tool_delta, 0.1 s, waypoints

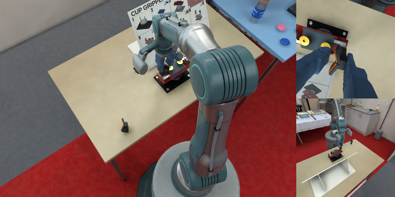R 56 832 565, -1 100 -1, -80 -1 -60, 33. Base. Camera 991, 0 89 45, 100 0 0

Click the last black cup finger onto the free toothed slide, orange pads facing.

R500502493501500500500 B500500500
